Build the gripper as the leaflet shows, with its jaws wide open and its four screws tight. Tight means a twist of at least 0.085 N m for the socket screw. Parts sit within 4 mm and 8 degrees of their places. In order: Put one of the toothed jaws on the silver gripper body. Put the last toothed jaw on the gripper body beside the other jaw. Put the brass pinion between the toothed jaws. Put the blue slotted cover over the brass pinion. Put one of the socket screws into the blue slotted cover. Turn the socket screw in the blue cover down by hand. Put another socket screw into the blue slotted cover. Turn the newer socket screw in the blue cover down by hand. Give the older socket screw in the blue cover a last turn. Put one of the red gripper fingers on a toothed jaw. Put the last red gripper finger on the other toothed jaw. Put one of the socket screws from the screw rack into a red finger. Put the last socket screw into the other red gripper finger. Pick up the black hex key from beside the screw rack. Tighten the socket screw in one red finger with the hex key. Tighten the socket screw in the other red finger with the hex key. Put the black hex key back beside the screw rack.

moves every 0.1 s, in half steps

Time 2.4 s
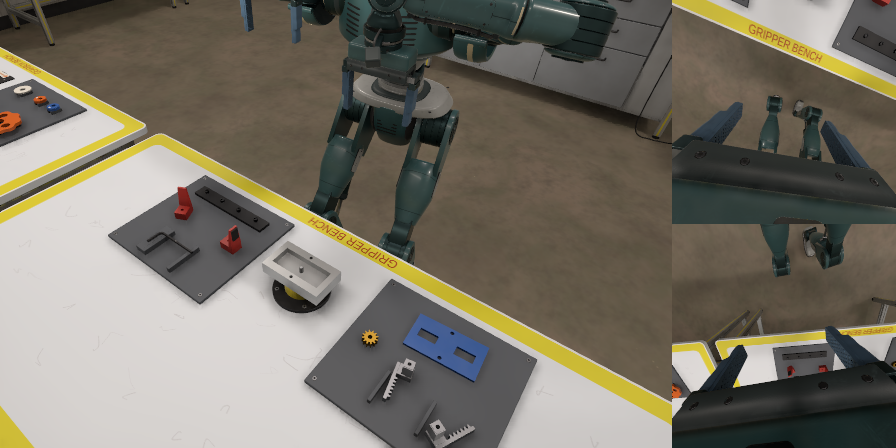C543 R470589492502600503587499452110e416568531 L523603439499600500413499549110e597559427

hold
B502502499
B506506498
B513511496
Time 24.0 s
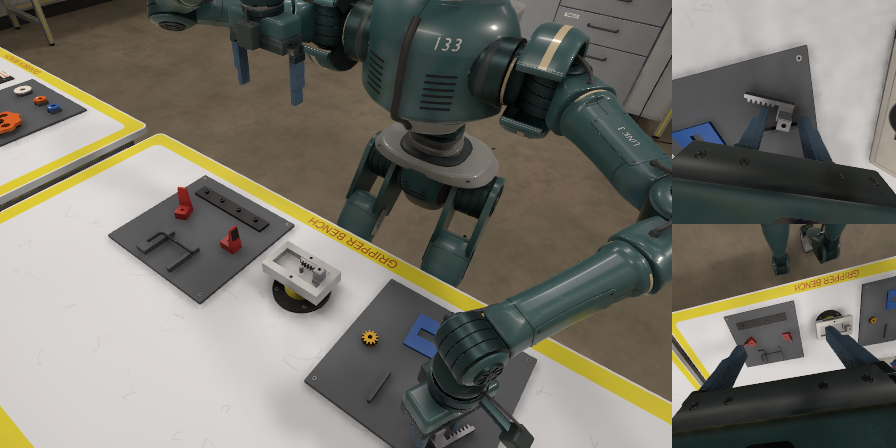C543 R476589428503600503581499441110e427567474 L539657314500600499411499455044e605583346

L500500500500502500460
L500500500500500500460
L500500500500500500466
hold
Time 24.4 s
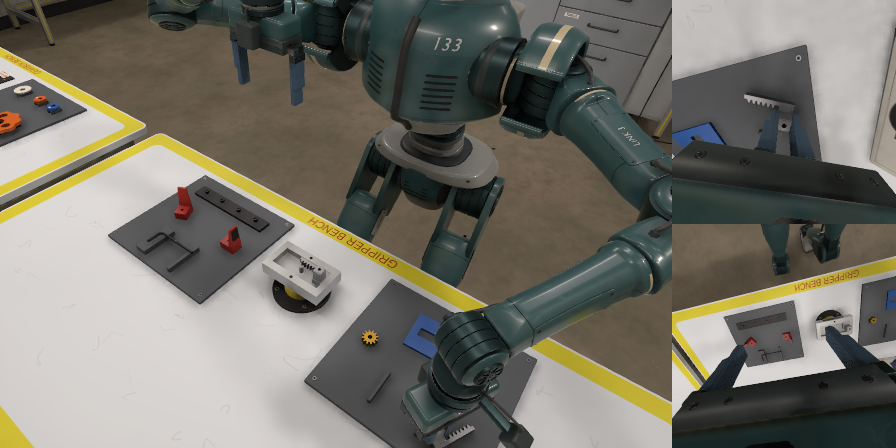C543 R476589428503600503581499441110e427567474 L539657315500600499410499456016e605583346

hold
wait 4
L502490500
L502480500
L498462502
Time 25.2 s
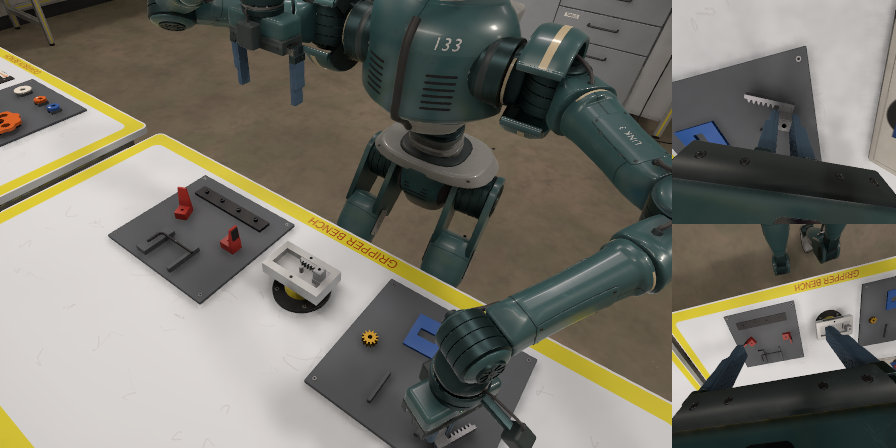C543 R476589428503600503581499441110e427567474 L539655314500600499410499456016e606583346

L495450507500502500500
L488446514500508500500
L479450525500514500500
L469460539500522500500
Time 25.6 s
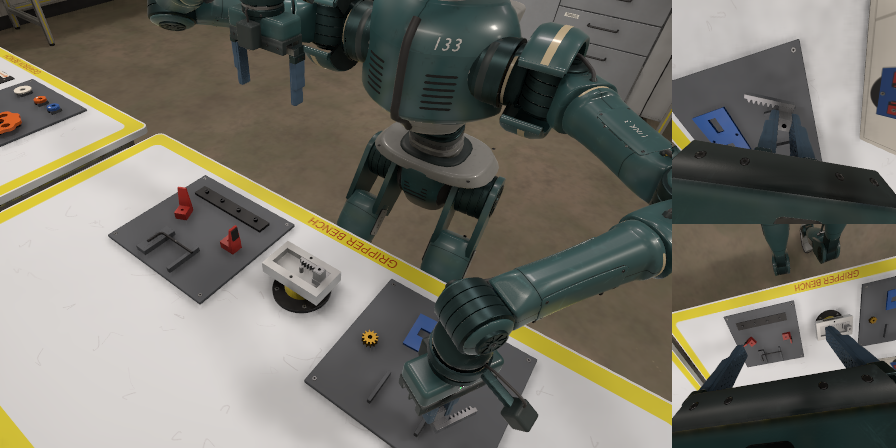C543 R476589428503600503581499441110e427567474 L537644318499600499408499461016e606579346

L465470548500528500500
L461472552500530500500
L462472556502530500500
L460474558502532500500e473482498
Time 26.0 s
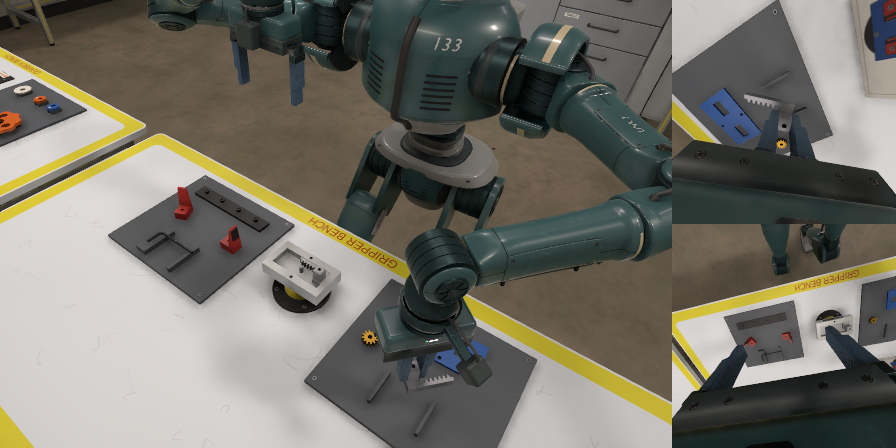C543 R476589428503600503581499441110e427567474 L529638329499600499402499481016e602576345

L460476557500532500500
L464478554500532500500
L464480556500532500500
L462482558500530500500
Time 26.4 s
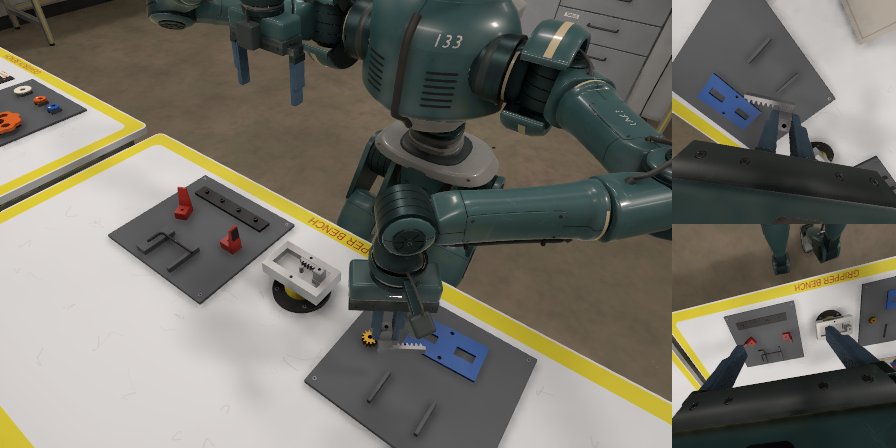C543 R476589428503600503581499441110e427567474 L520633341499600499400499506016e596573345

L460484560500528500500
L458490561502526500500
L456494559502524500500
L455498561500522500500e449492508
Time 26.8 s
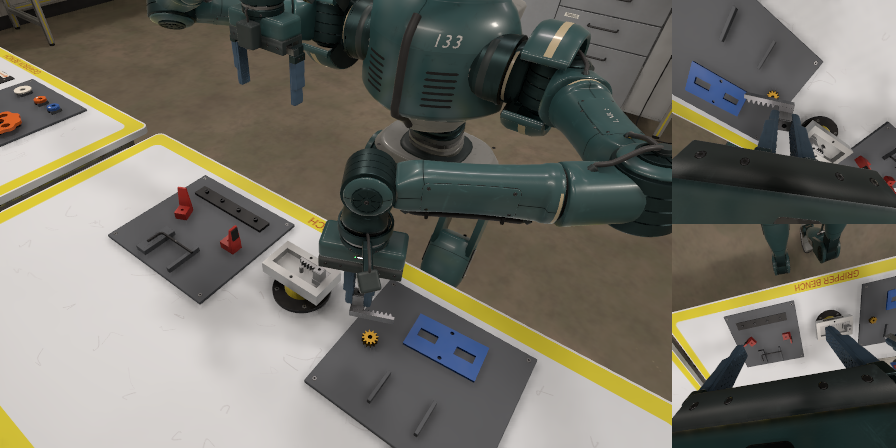C543 R476589428503600503581499441110e427567474 L513631353499600500403499523016e587572345

L453498564500520502500
L453498564500520500500
L449498566500522500500
L451502566500522500500
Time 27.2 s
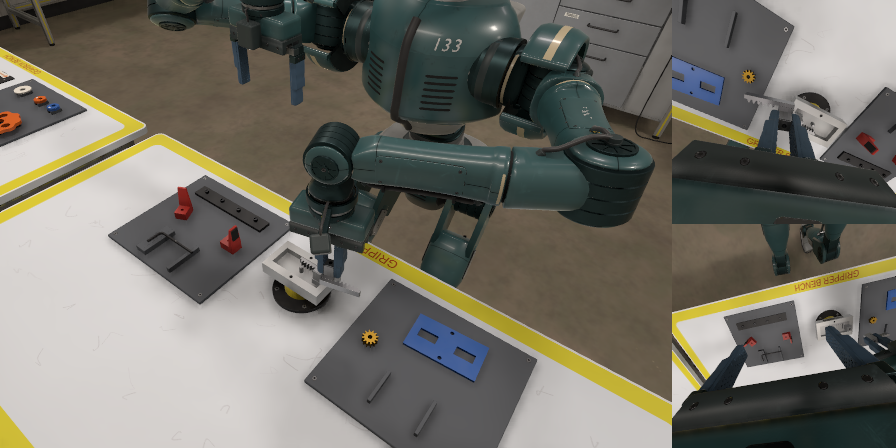C543 R476589428503600503581499441110e427567474 L501631368499600500409499540016e574571348

L453502564500522502500
L455502561500520502500
L456504559500520500500
L455512553500516500500
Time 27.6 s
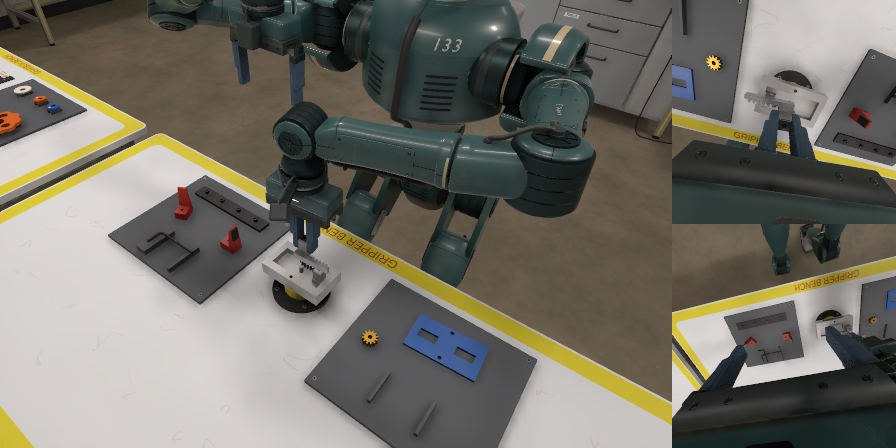C543 R476589428503600503581499441110e427568474 L491631382499600500416499554016e561572352

L458524545500512500500
L467532533500508500500
L477536522
L489530510500502502500
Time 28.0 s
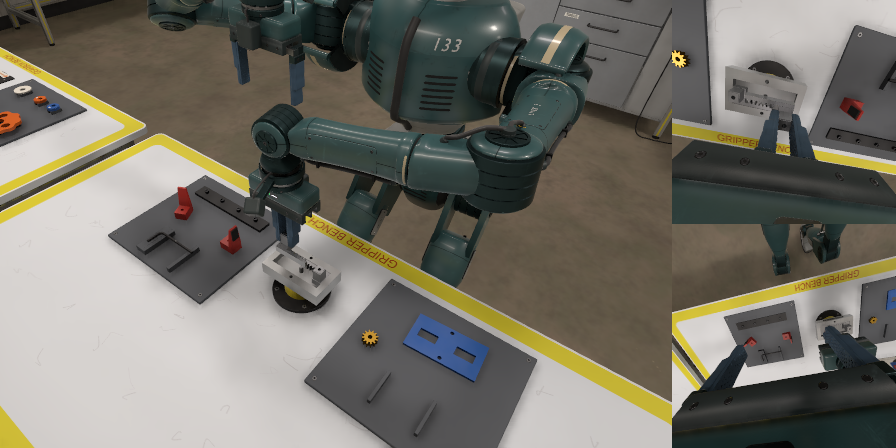C543 R476589428503600503581499441110e427568474 L483638389499600500420499560016e552576357

L498522502
L500510500
hold
hold
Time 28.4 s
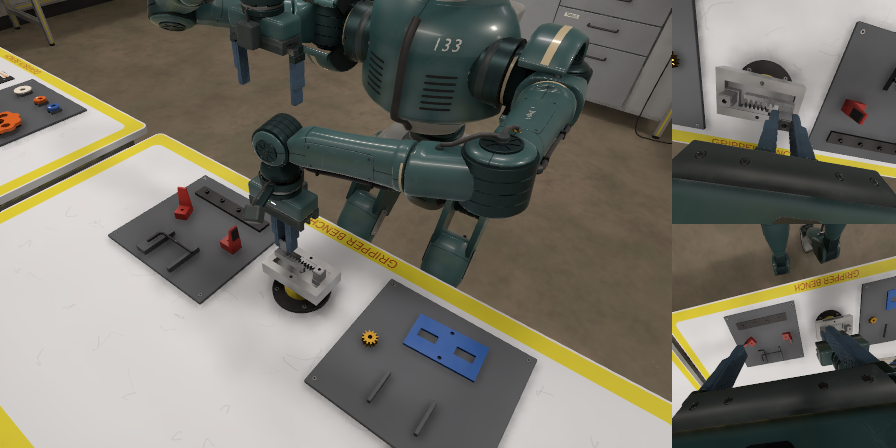C543 R476589428503600503581499441110e427568474 L483641389498600500420499560016e551578357

hold
L500502500
L500504498
L500506498
L500508498
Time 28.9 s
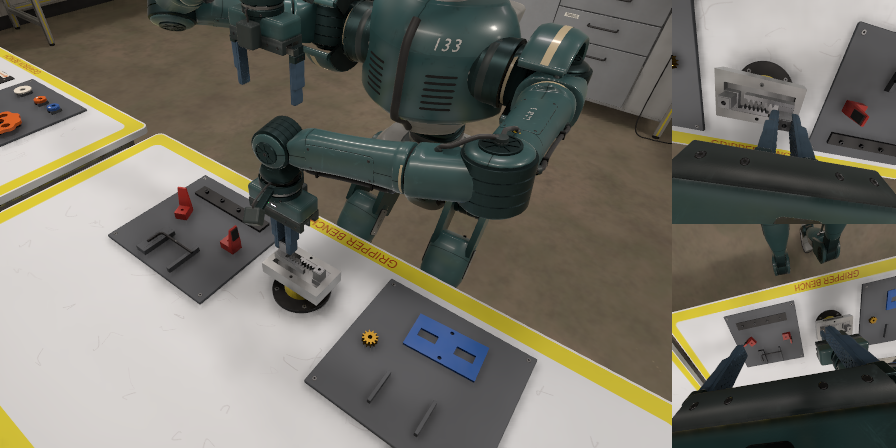C543 R476589428503600503581499441110e427568474 L483642389498600500420499560016e551578357

L500508500
L500508502
L498508500
L498506500
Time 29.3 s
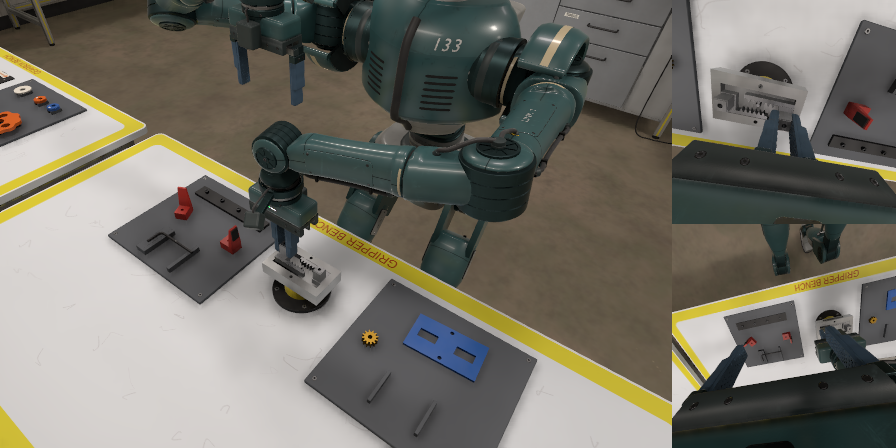C543 R476589428503600503581499441110e427568474 L483644389499600500420499560016e551579357

L498506498
L498506498
L498504498
L500502498
